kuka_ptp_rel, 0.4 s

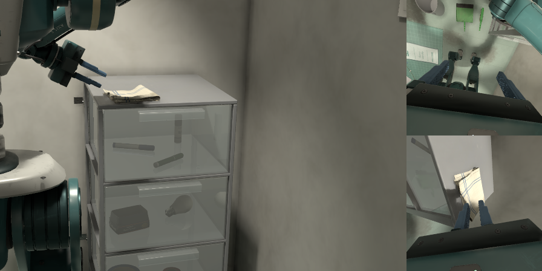R joints 88 18 -121 77 -120 110 54, 524 -287 272, 10 -88 -47, 7 -46 88, 21. L joints 116 5 -93 96 -64 87 -90, 347 -65 467, 0 0 -100, 0 -100 0, 110. Torso joints 435. Camera -919 -105 564, 91 -30 -29, -31 -95 4

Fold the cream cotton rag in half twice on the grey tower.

R: PTP_REL {A1 4.32, A2 9.03, A3 6.32, A4 7.04, A5 4.89, A6 -5.95, A7 -4.34}
R: GRIP(26.0)
